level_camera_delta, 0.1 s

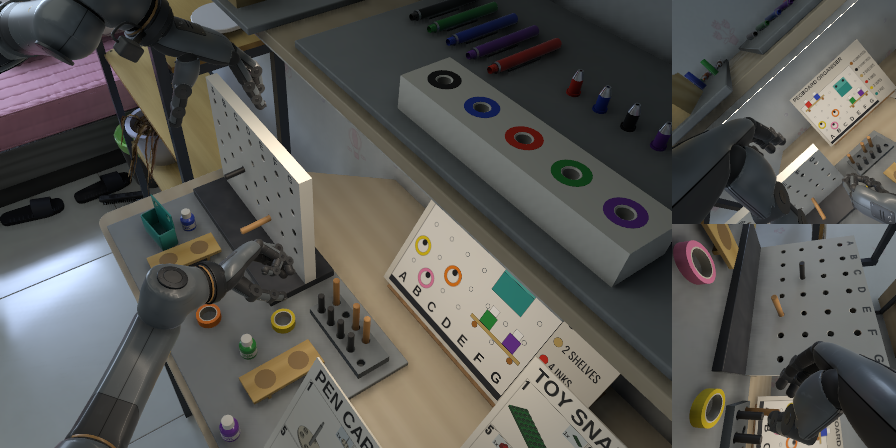R -94 809 628, 76 65 4, 12 -20 97, 27, tips 17 25 123, 26 69 124, 6 69 124, -13 40 67. L -166 489 687, 0 100 0, -90 0 -44, 96, tips 17 13 122, 29 -106 123, 6 -107 125, -18 -107 121. Camera 921, 0 73 69, 100 0 0

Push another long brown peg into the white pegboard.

R519497495505513514499t500500500i500500500r500500500 L500500500500500500500
